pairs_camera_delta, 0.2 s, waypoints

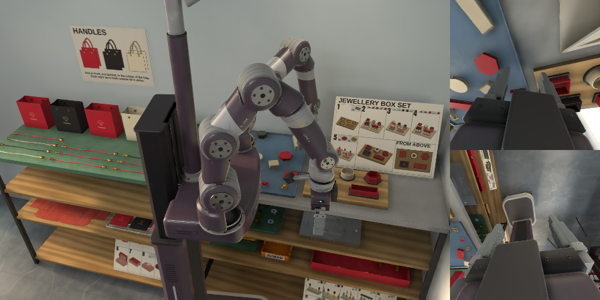R 269 198 1222, 5 82 57, -15 57 -81, 94. L 353 -1 1810, 5 83 56, 74 35 -58, 60. Base. Camera 1122, -6 -82 -57

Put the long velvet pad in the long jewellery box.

R: position x=+0 y=+0 z=+0 rotation rx=+0.0 ry=+0.0 rz=-0.1 | L: position x=-3 y=-18 z=+25 rotation rx=+0.0 ry=-6.5 rz=-4.6 | base forward=+0 left=+0 turn_left=+0.0
